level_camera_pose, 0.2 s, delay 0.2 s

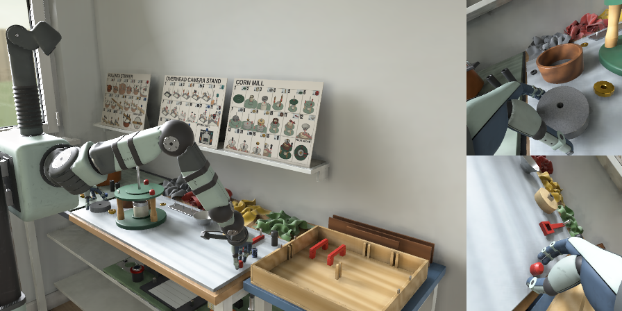R 12 628 1109, 0 100 0, 35 0 94, 34, tips 13 16 104, 20 63 105, 6 62 105, -8 34 55. L -598 627 1612, 39 89 -23, -51 0 -86, 81, tips 13 11 103, 20 -88 105, 6 -89 105, -8 -34 55. Base. Camera 657, 0 25 97, 100 1 0
R503657527500600500535500594034t500500500i500500500m500500500r500500500 L350657653539589477449500414081t500500500i500500500m500500500r500500500 B500500500

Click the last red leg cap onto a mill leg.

R503657527500600500535500594026t500507500i500496500m500495500 Li500499500
